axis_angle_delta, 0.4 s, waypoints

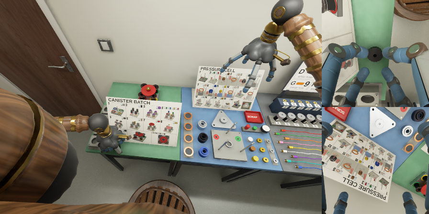R 750 -214 1236, 0 0 -100, 0 100 0, 195, tips 0 -110 179, 109 0 179, 0 109 179, -109 0 179. L 298 370 903, 0 0 -100, -54 -84 0, 45, tips 0 32 179, 32 0 179, 0 -32 179, -32 0 179. Base. Camera 104 24 1720, 54 18 -82, 31 -95 0

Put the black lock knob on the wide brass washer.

right position: 0.0 0.0 0.0; thumb: 0.0 0.0 0.0; index: 0.0 0.0 0.0; middle: 0.0 0.0 0.0; ring: 0.0 0.0 0.0
left position: 0.1 -0.1 -3.2; rotation: -0.39 0.92 0.02 0.4; gripper: 4.4; thumb: 0.0 0.0 0.0; index: 0.0 0.0 0.0; middle: 0.0 0.0 0.0; ring: 0.0 0.0 0.0
base: 0.0 0.0 0.0
